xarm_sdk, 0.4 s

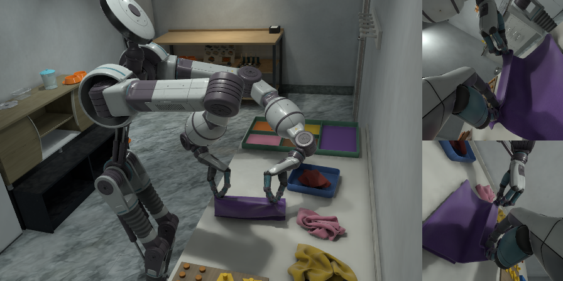R 417 -183 120, 0 -54 -84, 98 -15 10, 0, tips 24 52 152, 34 72 155, 5 68 153. L 652 -194 120, 0 -54 -84, 87 42 -27, 0, tips 23 -51 152, 31 -72 155, 5 -68 154. Base. Camera 716 -1452 1024, -21 87 -45, 98 20 -7
right.set_servo_cartesian([417.5, -182.8, 119.7, 173.1, 32.4, 77.8])
right.set_gripper_position(0)
right.move_thumb(23.6, 51.5, 151.7)
right.move_index(33.7, 72.2, 155.2)
right.move_middle(5.3, 67.9, 153.5)
left.set_servo_cartesian([651.7, -194.3, 119.6, -161.9, 28.1, 124.4])
left.set_gripper_position(0)
left.move_thumb(22.7, -50.6, 151.8)
left.move_index(31.2, -72.1, 155.4)
left.move_middle(5.2, -67.5, 153.9)
base.move(0.0, 0.0, 0.0)

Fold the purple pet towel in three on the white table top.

right.set_servo_cartesian([415.9, -174.3, 108.9, 174.4, 29.1, 78.5])
right.move_thumb(25.2, 77.0, 140.3)
right.move_index(29.4, 49.2, 145.2)
right.move_middle(5.9, 60.6, 150.1)
left.set_servo_cartesian([652.7, -185.1, 108.6, -164.4, 25.3, 123.3])
left.move_thumb(25.4, -77.4, 139.8)
left.move_index(28.9, -48.9, 145.8)
left.move_middle(6.1, -59.5, 149.8)
